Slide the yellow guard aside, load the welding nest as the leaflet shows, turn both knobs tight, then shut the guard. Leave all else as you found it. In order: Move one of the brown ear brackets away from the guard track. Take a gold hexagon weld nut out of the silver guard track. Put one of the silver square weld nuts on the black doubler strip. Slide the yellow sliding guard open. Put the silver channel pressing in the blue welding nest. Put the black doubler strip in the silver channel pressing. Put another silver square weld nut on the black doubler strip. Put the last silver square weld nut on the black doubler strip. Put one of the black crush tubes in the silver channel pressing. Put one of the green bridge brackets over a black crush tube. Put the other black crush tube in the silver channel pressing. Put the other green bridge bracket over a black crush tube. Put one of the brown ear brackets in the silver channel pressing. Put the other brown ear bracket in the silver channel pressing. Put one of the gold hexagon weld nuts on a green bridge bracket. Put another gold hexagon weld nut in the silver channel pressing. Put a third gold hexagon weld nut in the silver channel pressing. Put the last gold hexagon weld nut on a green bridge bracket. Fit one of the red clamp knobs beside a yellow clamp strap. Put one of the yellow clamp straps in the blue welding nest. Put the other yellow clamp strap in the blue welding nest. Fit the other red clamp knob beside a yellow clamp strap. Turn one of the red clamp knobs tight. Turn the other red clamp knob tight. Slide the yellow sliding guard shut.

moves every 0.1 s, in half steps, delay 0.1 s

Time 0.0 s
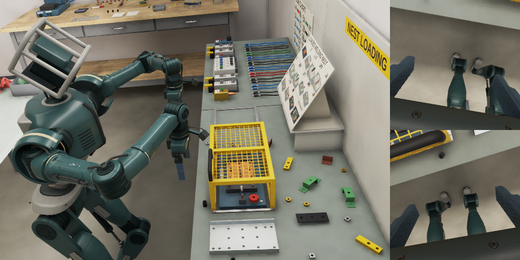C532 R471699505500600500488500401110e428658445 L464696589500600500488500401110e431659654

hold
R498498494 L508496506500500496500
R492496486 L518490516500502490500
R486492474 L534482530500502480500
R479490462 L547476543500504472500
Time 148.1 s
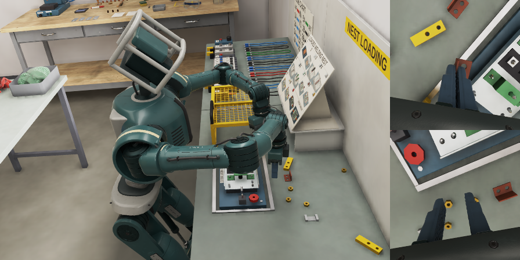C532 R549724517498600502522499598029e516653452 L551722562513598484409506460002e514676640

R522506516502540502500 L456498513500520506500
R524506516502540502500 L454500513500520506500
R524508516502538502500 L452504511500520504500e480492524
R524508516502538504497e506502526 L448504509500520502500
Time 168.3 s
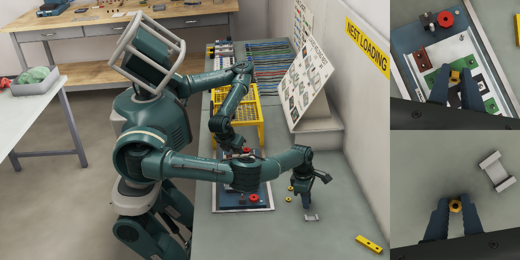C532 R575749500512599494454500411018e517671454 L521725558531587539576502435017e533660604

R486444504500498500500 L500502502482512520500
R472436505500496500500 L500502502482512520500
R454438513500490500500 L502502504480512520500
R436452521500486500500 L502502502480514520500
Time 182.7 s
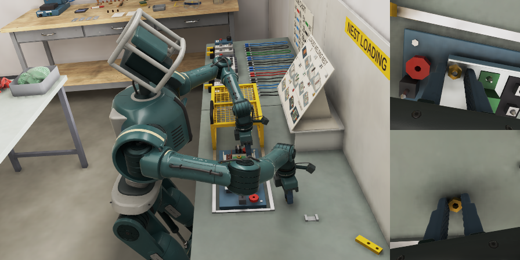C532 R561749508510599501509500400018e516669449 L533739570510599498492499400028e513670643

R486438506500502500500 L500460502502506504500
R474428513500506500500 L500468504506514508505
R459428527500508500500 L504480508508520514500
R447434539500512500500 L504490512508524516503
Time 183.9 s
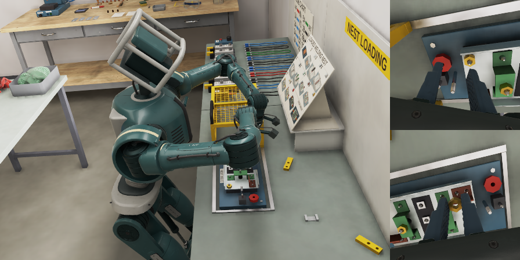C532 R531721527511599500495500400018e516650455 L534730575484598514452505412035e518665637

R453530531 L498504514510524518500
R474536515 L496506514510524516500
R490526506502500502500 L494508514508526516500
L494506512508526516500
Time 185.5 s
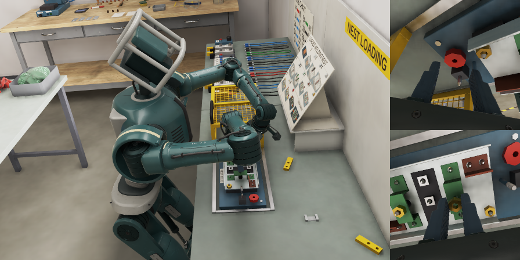C532 R521729535510599500495501400018e519654462 L532735581470589534425500434043e523668630

R500508500 L498514502
R500508500 L498514502500498498500e500498500
R500506502 L498514504
R500508502 L498512504500498500500
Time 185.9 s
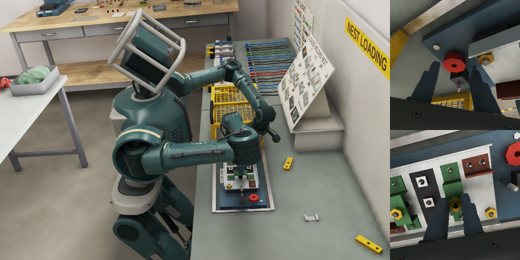C532 R521730535510599500495501400018e519655462 L532738581469589533426500433043e522668631

R500508502 L498514504
R502508502 L498514504500498500500
R500508502 L498514504500498500500
R500510502 L498512504500498500500
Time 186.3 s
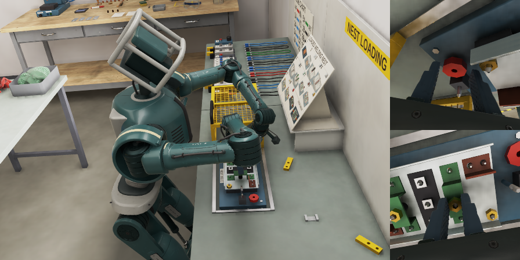C532 R521732535510600500495501400018e519656463 L531741582469589533427500432043e522669631

R500510502 L500512504500498500500
R500510502 L500508504
L500504502
hold
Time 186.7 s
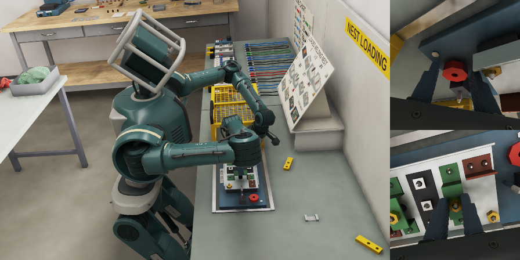C532 R521733535510599500495501400018e519656463 L531742583469589533428500431043e522670631

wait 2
L500504498500498500500
R500508502 L500506498500496500500
hold
L502502500
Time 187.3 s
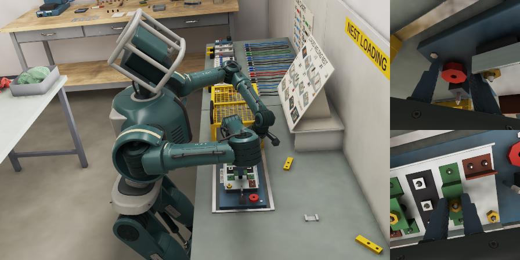C532 R521733535510599500495501400018e519657463 L531743583468589532429500430043e522671631

R500508502500500500514 L502502500500500500460
R500508502500500500509 L502502500500500500460
L500500502500500500461
R500508498
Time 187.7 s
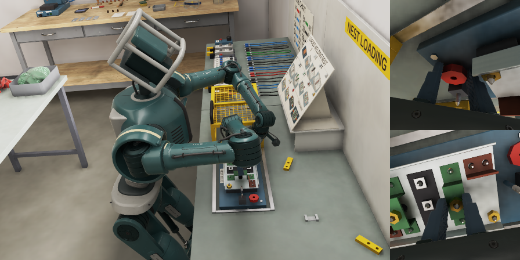C532 R521733535511599500495501400022e519656463 L531744582468589532429500430034e522671631

L500500500
hold
hold
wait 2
R498488496 L504488498
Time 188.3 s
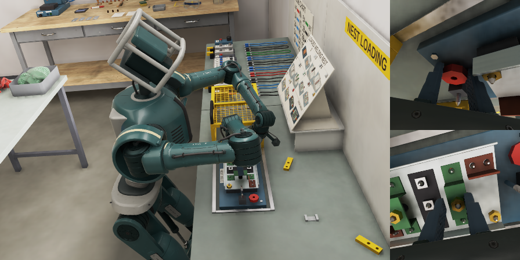C532 R521733535510599500495501400027e519657464 L531744583468589532429500430033e522671631

R500470494500502500500 L506472496
R510458494502510502500 L508452494
R518462496502518504500 L506440492
R528478501502528504500 L506434494
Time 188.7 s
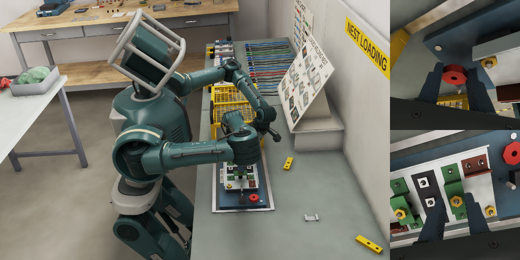C532 R522727534509600500490501401027e519654462 L533737582469589532429500430033e522669631

R534490503504534504500e500502502 L502432496e498462502
R536498505504536506500 L500432500e496448504
R536498505504538506505 L498432502e494444502
R536498505504538506500e502502506 L498432502e492440502
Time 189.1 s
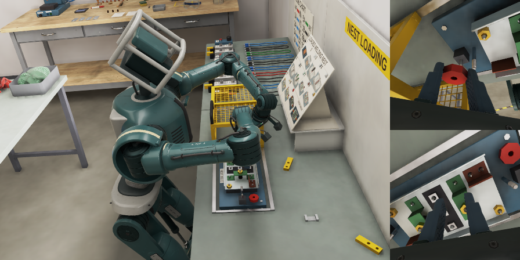C532 R529725535506600501467503406027e518654461 L533723581469589532429500430033e522661632

R536498505504536506500 L498432504e488438502
R538498505504536506500 L498434504e486440500
R538500505504538506500 L498438508e482446504
R538498505504538506500 L498452522
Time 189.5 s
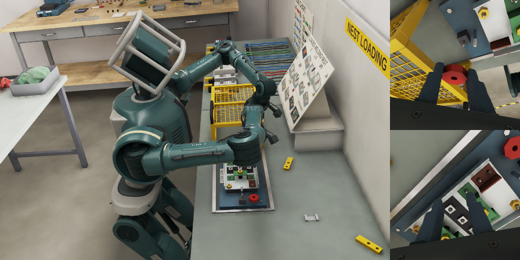C532 R535725536502600502445503416032e519655463 L532710582468589532429500430033e519649632

R536498505504536506500 L497470540e471474529
R536498507504536506500 L495486556
R538498507504536504500 L495494562
R536500507504538504500 L495500566
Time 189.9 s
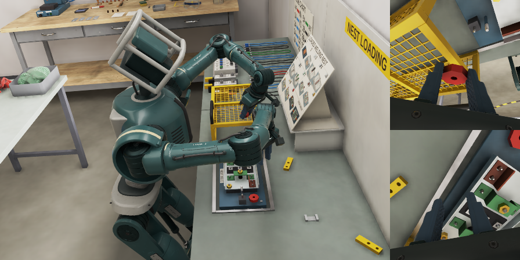C532 R543724537498600505425502434032e519657465 L532703589468589532429500430033e514643637

R536502509504538504500 L495498566500500500500
R532506513506536504500 L493498568e455510545
R530508517508536502505 L491500566
R526512518508536500500 L493500554
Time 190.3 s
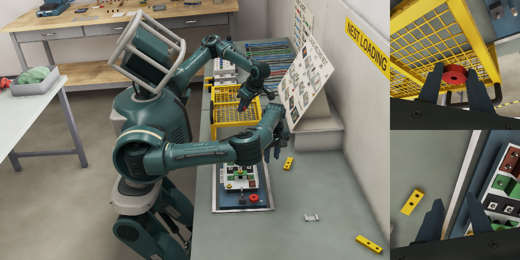C532 R551725540496599510409500459032e520659467 L530702605468590531429500430033e505646647

R526512520508538500500 L495498538
R526514520506538500496 L498498520
R526514522506536498497
R526514520508536498500
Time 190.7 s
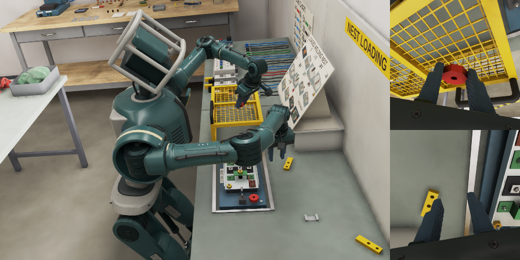C532 R556727543499599515402501482034e520661470 L529702612468589532429500430033e499648652

R526514520508536500500
R526514520508538500500
R524512522508538500500
R526512520508536500504
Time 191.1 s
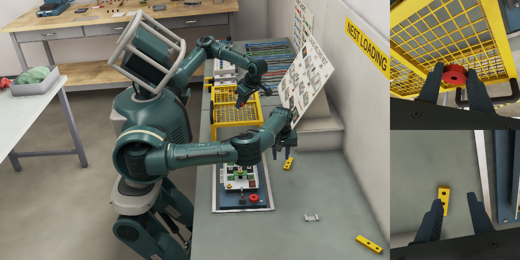C532 R562730548504598520401502513034e521664474 L529702612468589532429500430033e499648652

R526514520506536500500
R528518523506536498497
R526522524506532498500
R522528522504518500500
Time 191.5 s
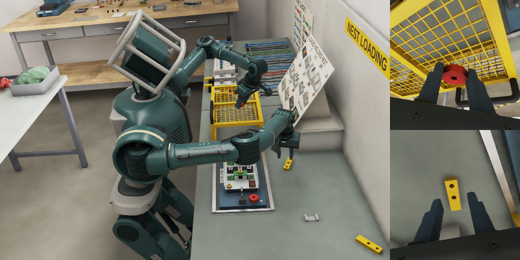C532 R567734553510597523407500538035e521666478 L529702612468589532429500430033e499648652

R518530518502506500500
R510520510
hold
R500500500
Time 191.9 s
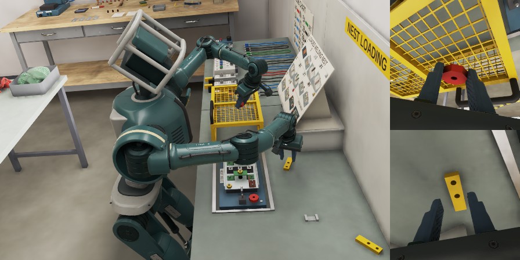C532 R570739556511597524410500543035e520670484 L529702612468589532429500430033e499648652

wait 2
R500504502
R502510504500500500503
R502518506
R502522508500500500494
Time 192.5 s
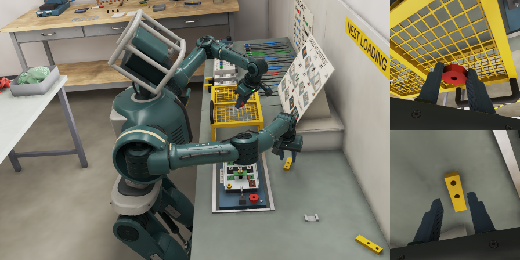C532 R570739556511596524409500543036e520671484 L529702612468589532429500430033e499648652

R500524506
R502524506498500500496
R502524506
R502522508
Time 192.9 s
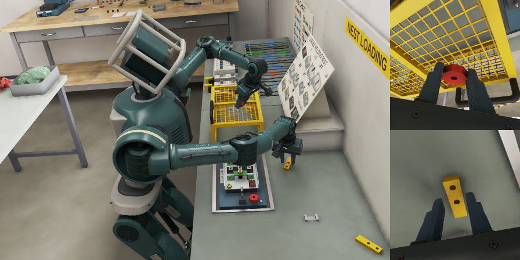C532 R570744557511597524410500543031e519674487 L529702612468589532429500430033e499648652

R502518504
R502514504
hold
R500504500500502500500
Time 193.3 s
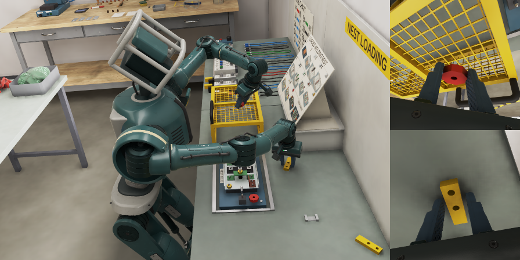C532 R571748559511597523409500542031e519676490 L529702612468589532429500430033e499648652

hold
R500500500500500500469
hold
hold
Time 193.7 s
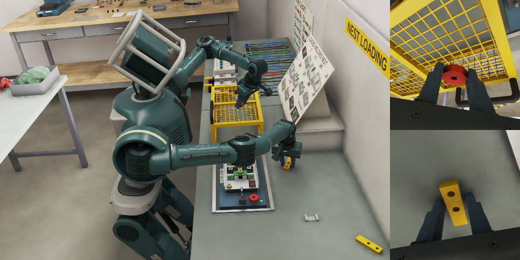C532 R571749559511597523410500543031e519677490 L529702612468589532429500430033e499648652

hold
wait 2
R498480498
R496458496
R488436486500498500500
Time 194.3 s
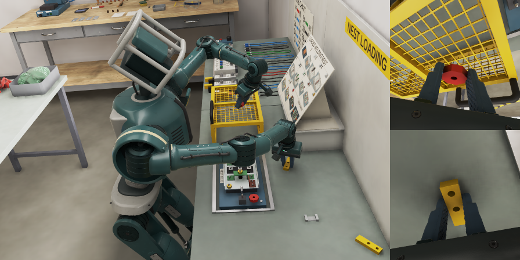C532 R571748559511597523410500543021e519676490 L529702612468589532429500430033e499648652

R476430476500494500500
R463436457500490500500e507446424
R451448447502484500500
R443456439502482502500
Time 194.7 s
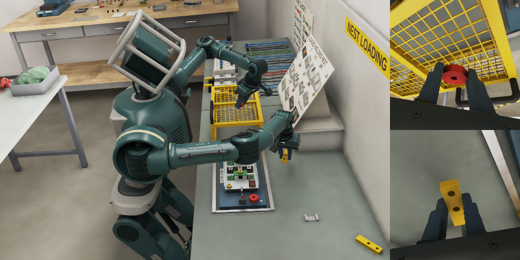C532 R567736555511597523409501540021e521666479 L529702612468589532429500430033e499648652

R439458439500482502500
R437460439500482502500
R437462439500482502500
R435476439500484502500
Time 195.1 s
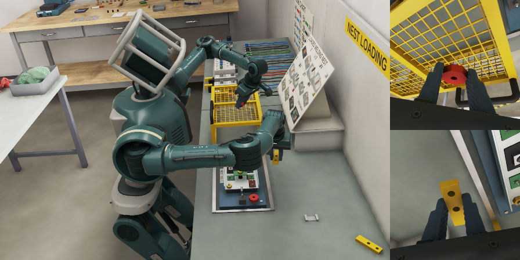C532 R556727543508597525404500529021e519659460 L529702612468589532429500430033e499648652

R431490441500484500500
R427500443500486500500e471486433
R425504443500486502500
R425504441500486502500
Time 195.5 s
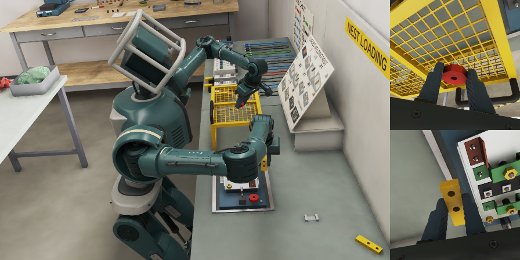C532 R540723529505597526401501517021e514655445 L529702612468589532429500430033e499648652

R425506439500486502500
R431514445500490500500
R439526453498492500500
R457534467498494502500
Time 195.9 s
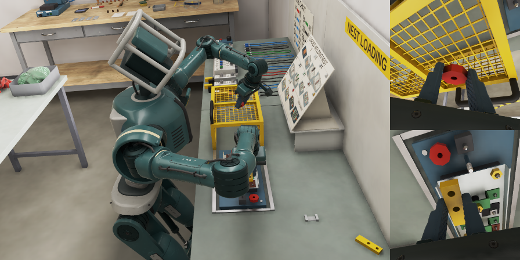C532 R525724517503596526400501508021e506655431 L529702611468589532429500430033e499648652

R474534480
R488522490
hold
R500500500
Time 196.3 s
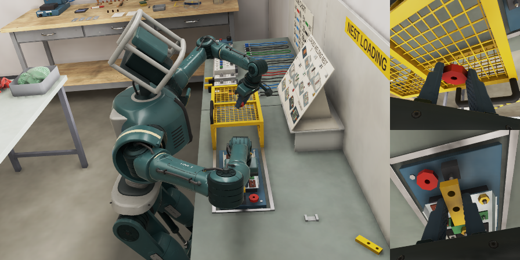C532 R519730512501597526400500505021e503658427 L529702612468589532429500430033e499648652

hold
hold
R500500502
R498500502
R498504502
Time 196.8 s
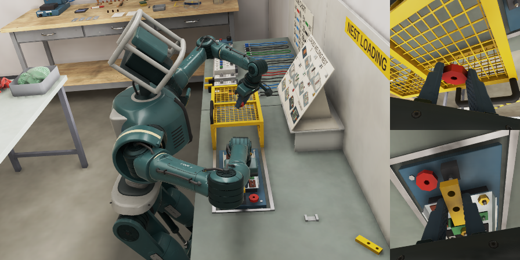C532 R519731512501597525400500505021e503658427 L529702612468589532429500430033e499648652

R498506500
R500508500
R502510500
R502512500
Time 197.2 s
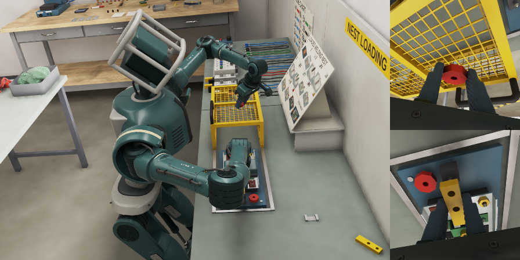C532 R519732512501597525400500505021e503659427 L529702612468589532429500430033e499648652

R500512498
R500510500e500500498
R498510500
R500512502
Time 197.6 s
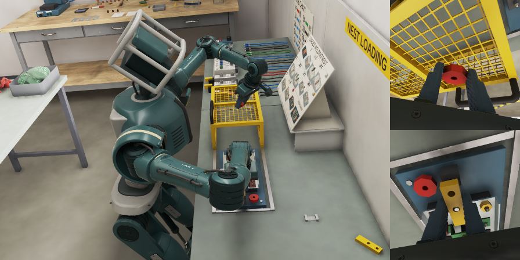C532 R519735512501597526400500505021e503660427 L529702612468589532429500430033e499648652

R500512500
R500512500
R498512500
R498512500
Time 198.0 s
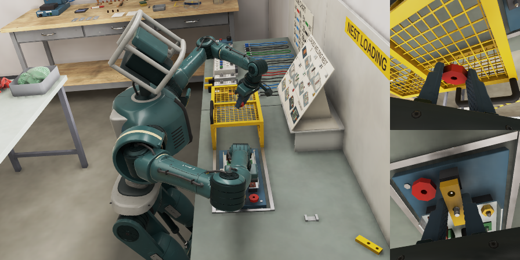C532 R519737512501597525400500505021e504662428 L529702612468589532429500430033e499648652

R500510500
R502506500
hold
hold
R500504500500500500515
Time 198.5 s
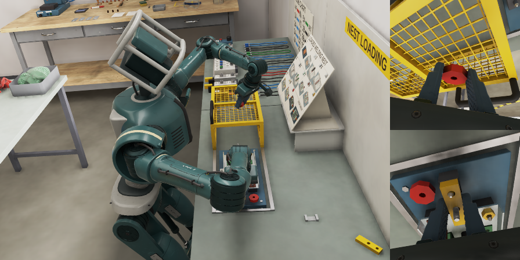C532 R518739512501597525400500505021e504663428 L529702612468589532429500430033e499648652

R500504500500500500509
hold
hold
hold
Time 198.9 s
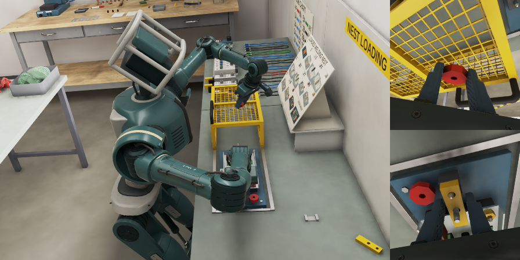C532 R519739512501597525400500505030e504663428 L529702612468589532429500430033e499648652

hold
R502480498
R504462494
R516450484496496498500
R529454473490492498500
